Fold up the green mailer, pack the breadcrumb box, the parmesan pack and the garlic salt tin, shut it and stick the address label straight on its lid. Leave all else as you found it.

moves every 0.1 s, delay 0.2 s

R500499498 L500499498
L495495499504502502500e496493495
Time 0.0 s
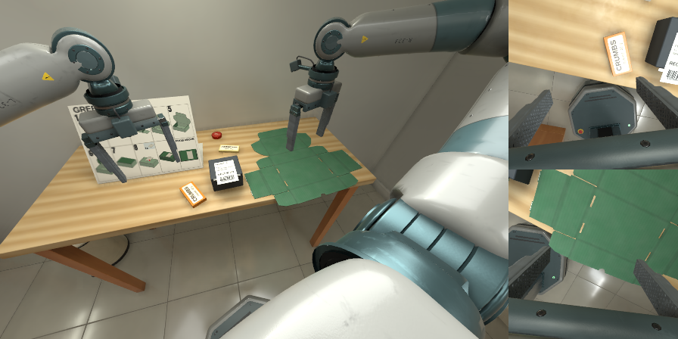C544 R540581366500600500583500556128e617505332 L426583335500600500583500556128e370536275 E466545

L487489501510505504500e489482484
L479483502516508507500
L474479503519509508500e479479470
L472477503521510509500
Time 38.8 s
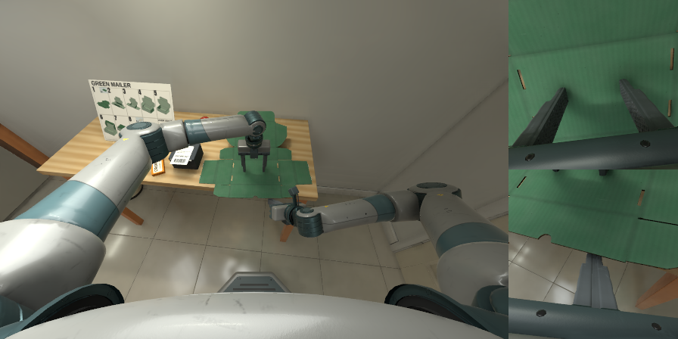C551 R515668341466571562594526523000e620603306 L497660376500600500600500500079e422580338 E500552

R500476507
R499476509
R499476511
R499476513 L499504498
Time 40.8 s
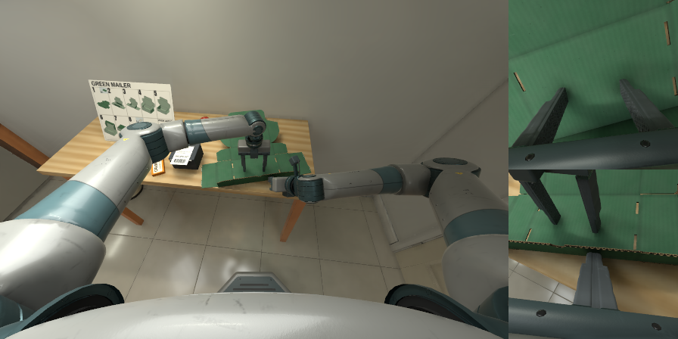C551 R515652358466571561594526523000e621589314 L497660377500600501600500500080e422580338 E500552

hold
hold
R501500491e501501499
R502502479
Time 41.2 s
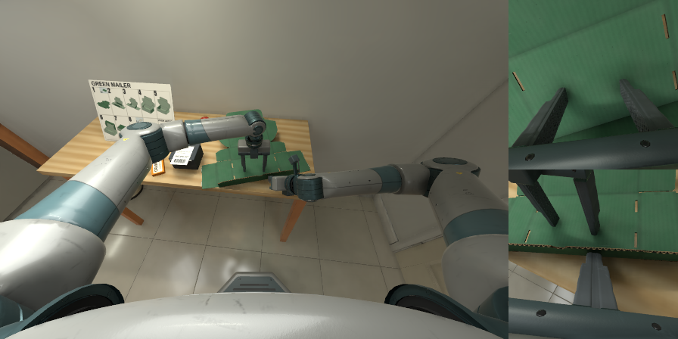C551 R515653359466571561594526523000e621589314 L497660376500600501600500500080e422580338 E500552

R503503469
R503504464 L499502497
R502505465e504513489 L499498497
R502507467 L499493497499500500540
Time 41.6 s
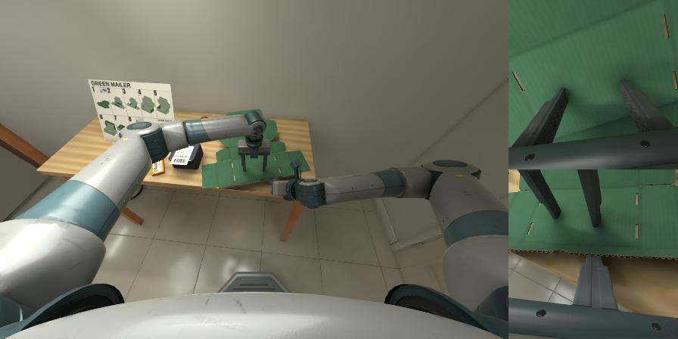C551 R516653353466571562594526523000e622590313 L497660376500600500600500500080e422580338 E500552

R501508470 L501492496499502500540
R501509470 L502492496500503500525
R501510471 L504495495500505500500
R501510471e501514490 L504498495500505500500
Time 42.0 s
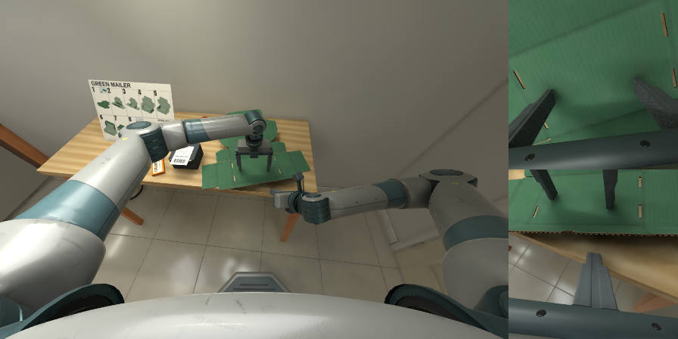C551 R516655343466571562594526523000e623595309 L497659375500600500600500500125e421580338 E500552

R501510472 L504499495500505500500
R501509473 L504500495500505500500
R500506480 L502502496
L501505497
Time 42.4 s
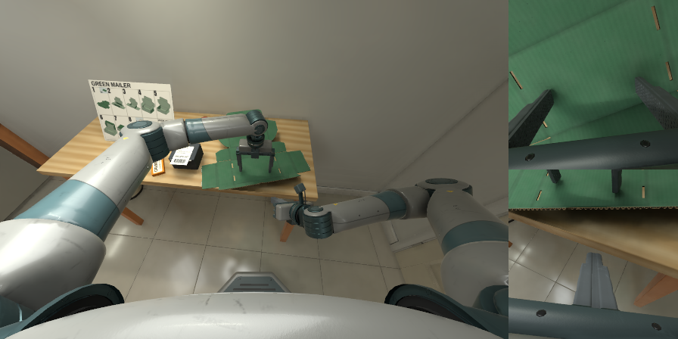C551 R517659335466571562594526523000e623600305 L499658374500600500600500494125e422580338 E500552

R500501495 L500508498
L499510499
hold
hold
